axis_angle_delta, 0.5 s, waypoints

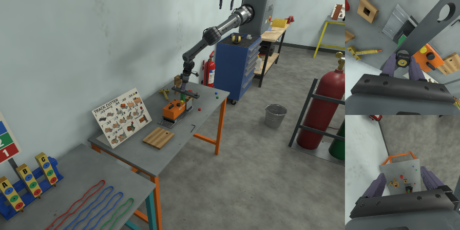R 340 -218 728, 0 0 -100, -100 0 0, 94. L 362 503 222, 18 11 -98, -50 87 0, 36. Base. Camera -467 1916 1079, 45 -68 -57, -84 -55 -1

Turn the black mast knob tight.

right position: 0.1 0.0 0.0
left position: 0.0 0.0 0.0; rotation: -0.96 0.29 -0.05 0.6; gripper: 4.9
base: 0.0 0.0 0.0
